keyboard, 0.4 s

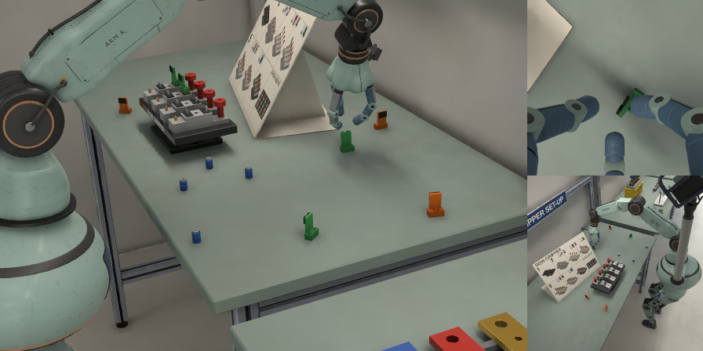R 133 649 1619, -9 96 27, 35 28 -89, 32, tips 0 -24 146, 21 12 147, -21 11 147. Base. Camera 724, -3 43 90, 100 6 0

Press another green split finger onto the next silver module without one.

> a2 f2 w7 k12 l5
